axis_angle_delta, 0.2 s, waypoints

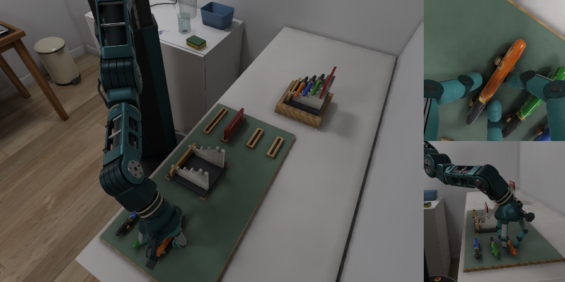R 679 -31 873, 1 0 -100, -77 -64 0, 36, tips 0 -26 153, 23 13 152, -23 13 152. Base. Camera 922 6 1526, -60 20 -77, 32 95 0

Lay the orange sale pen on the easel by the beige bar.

position: 0.0 0.0 -0.1; rotation: 0.96 0.24 0.11 0.5; gripper: 3.1; thumb: 0.0 0.2 -0.1; index: -0.3 -0.2 -0.1; middle: 0.2 -0.2 -0.1
base: 0.0 0.0 0.0
